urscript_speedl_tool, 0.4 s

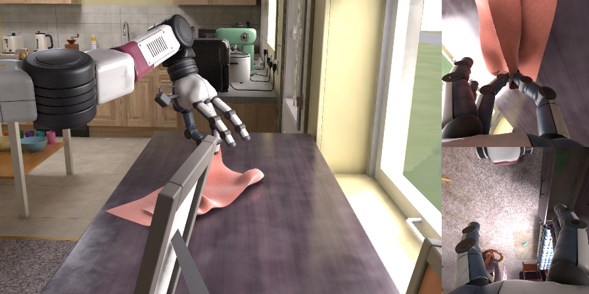R -748 153 184, 0 100 0, 100 0 -4, 126, tips 0 -75 145, 23 74 147, 0 74 147, -23 74 147. L -21 264 914, 34 92 -20, -69 39 60, 0, tips 0 4 143, 23 -78 145, 0 -8 150, -23 -77 145. Camera 1382, 0 28 96, 100 -1 0

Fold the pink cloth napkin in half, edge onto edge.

speedl(in_tool([0.000, 0.000, 0.000, 0.00, 0.00, 0.00]), a=5) # right
rq_move(0) # right
set_thumb([0.000, 0.000, 0.000]) # right
set_index([0.000, 0.000, 0.000]) # right
set_middle([0.000, 0.000, 0.000]) # right
set_ring([0.000, 0.000, 0.000]) # right
speedl(in_tool([-0.008, 0.033, 0.023, 0.53, 0.30, 0.28]), a=5) # left
rq_move(255) # left
set_thumb([0.000, 0.000, 0.000]) # left
set_index([0.000, 0.000, 0.000]) # left
set_middle([0.000, 0.000, 0.000]) # left
set_ring([0.000, 0.000, 0.000]) # left
